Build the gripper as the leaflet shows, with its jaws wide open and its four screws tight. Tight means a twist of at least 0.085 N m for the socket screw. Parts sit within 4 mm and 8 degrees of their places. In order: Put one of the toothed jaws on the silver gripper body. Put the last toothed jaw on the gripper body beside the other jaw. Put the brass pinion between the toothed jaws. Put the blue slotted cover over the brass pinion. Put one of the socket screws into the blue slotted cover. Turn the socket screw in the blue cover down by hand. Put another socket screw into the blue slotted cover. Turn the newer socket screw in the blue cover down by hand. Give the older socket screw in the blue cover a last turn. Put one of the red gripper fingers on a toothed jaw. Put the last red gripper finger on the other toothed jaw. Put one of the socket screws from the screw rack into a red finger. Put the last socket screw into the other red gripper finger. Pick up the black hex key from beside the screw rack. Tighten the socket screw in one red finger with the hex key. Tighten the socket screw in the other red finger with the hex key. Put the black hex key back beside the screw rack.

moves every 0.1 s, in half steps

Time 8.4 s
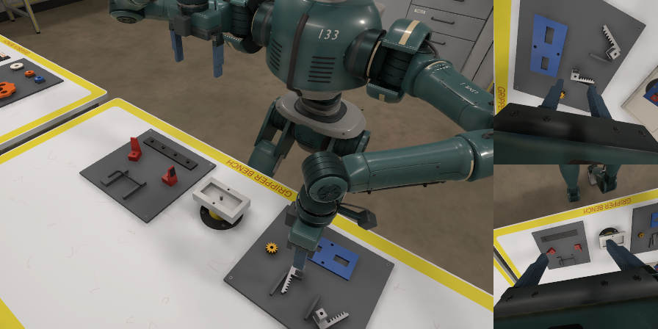C543 R476589428503600503581499441110e427568473 L532640337500600499453499412046e607574346

L503544493500490500500
L500534498
L500522500
L498510502
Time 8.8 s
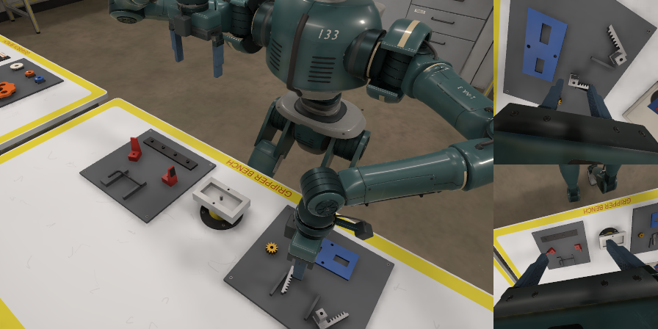C543 R476589428503600503581499441110e427568473 L532647336501600499457499410046e606577346

hold
L500500500
hold
L500502500
L500506500
L500514502
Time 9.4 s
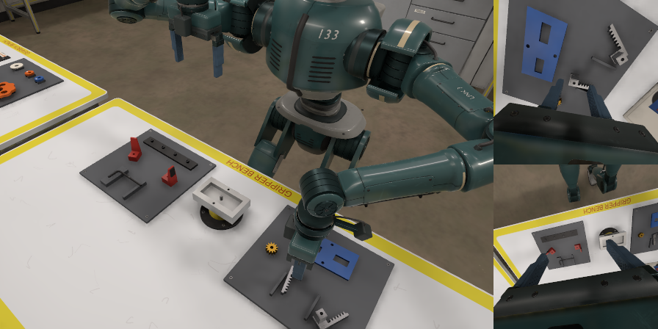C543 R476589428503600503581499441110e427568473 L532648336500600499457499410046e606578346

L500526502
L499536504
L499534504
L500522502
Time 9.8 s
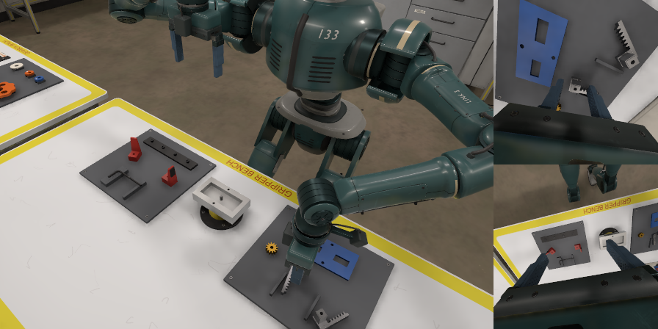C543 R476589428503600503581499441110e427568473 L532655337501600499457499410046e605580346

L500510500
hold
hold
L500500500500498500460
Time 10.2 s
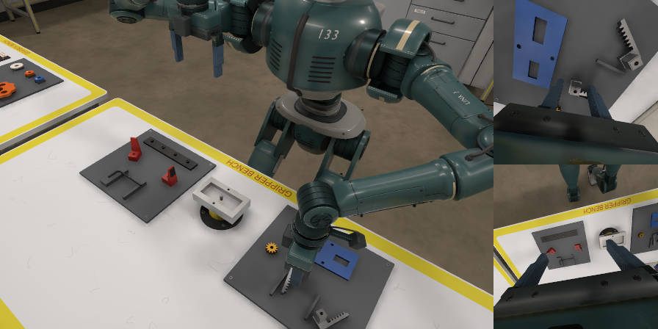C543 R476589428503600503581499441110e427568473 L532656337501600499457499410046e605581346

L500500500500498500460
L500500500500500500460
hold
hold
